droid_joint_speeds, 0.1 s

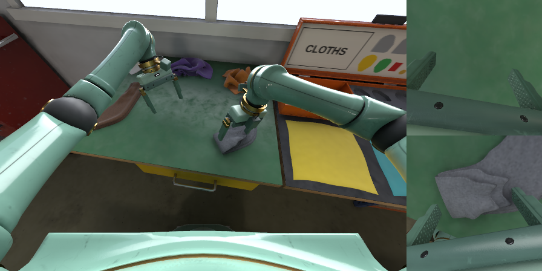R joints 76 37 -75 106 113 -104 75, 459 -112 844, -9 21 -97, 38 -89 -23, 107. L joints 76 13 -45 53 129 -146 -50, 578 138 876, -33 -26 -91, -64 77 1, 109. Torso joints 260. Base. Head 0 57. Camera 169 0 1280, 54 0 -84, 0 -100 0

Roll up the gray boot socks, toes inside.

[-0.07, 0.00, 0.00, -0.02, -0.08, 0.05, -0.05, 0.03, 0.00, 0.00, 0.00, 0.00, 0.00, 0.00, 0.01, 0.01, 0.000, 0.000, 0.000, 0.00, 0.00, 0.00]
